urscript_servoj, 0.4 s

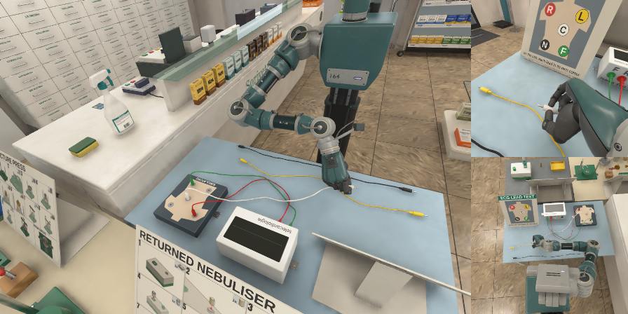R joints 48 30 -85 122 19 -64 94, 384 129 57, -14 48 -87, 98 20 -4, 0, tips 17 37 106, 18 58 108, 7 45 62, -10 43 56, -22 42 51. Torso joints 708. Base. Camera 965 116 669, -61 -45 -66, -51 85 -12
servoj([0.8431, 0.5174, -1.4784, 2.1376, 0.3337, -1.1121, 1.6446])
rq_move(255)
set_thumb([0.017, 0.037, 0.106])
set_index([0.018, 0.058, 0.108])
set_middle([0.007, 0.045, 0.062])
set_ring([-0.010, 0.043, 0.056])
set_little([-0.022, 0.042, 0.051])
set_torso([0.708])
set_base([0.000, 0.000, 0.0000])

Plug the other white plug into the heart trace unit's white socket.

servoj([0.7773, 0.5454, -1.4066, 2.1865, 0.2640, -1.2550, 1.8399])
set_thumb([0.018, 0.042, 0.103])
set_index([0.019, 0.051, 0.105])
set_ring([-0.010, 0.044, 0.056])
set_little([-0.021, 0.041, 0.051])
set_base([0.000, 0.000, -0.0002])
